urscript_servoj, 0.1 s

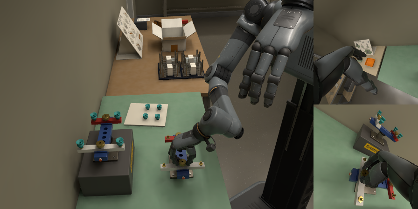R joints 30 14 -52 89 -4 -102 100, 557 -61 112, 0 2 -100, 69 -73 -1, 20, tips 16 28 124, 25 66 124, 6 64 124, -14 43 57. L joints 112 79 -77 90 -93 90 -129, 572 217 589, 0 0 -100, -95 -31 0, 96, tips 17 13 122, 29 -106 123, 6 -107 125, -18 -107 121. Torso joints 815. Base. Camera 982 519 875, -40 -71 -58, -85 52 -4
servoj([0.5234, 0.2392, -0.9064, 1.5453, -0.0695, -1.7824, 1.7400]) # right
rq_move(202) # right
set_thumb([0.016, 0.028, 0.124]) # right
set_index([0.025, 0.066, 0.124]) # right
set_middle([0.006, 0.064, 0.124]) # right
set_ring([-0.014, 0.043, 0.057]) # right
servoj([1.9529, 1.3809, -1.3365, 1.5643, -1.6306, 1.5764, -2.2461]) # left
rq_move(0) # left
set_thumb([0.017, 0.013, 0.122]) # left
set_index([0.029, -0.106, 0.123]) # left
set_middle([0.006, -0.107, 0.125]) # left
set_ring([-0.018, -0.107, 0.121]) # left
set_torso([0.815])
set_base([0.000, 0.000, 0.0000])

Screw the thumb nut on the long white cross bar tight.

servoj([0.5186, 0.2617, -0.9148, 1.5723, -0.0628, -1.7532, 1.6978]) # right
rq_move(198) # right
set_thumb([0.016, 0.027, 0.124]) # right
set_index([0.025, 0.067, 0.124]) # right
set_middle([0.006, 0.066, 0.124]) # right
set_ring([-0.013, 0.043, 0.056]) # right
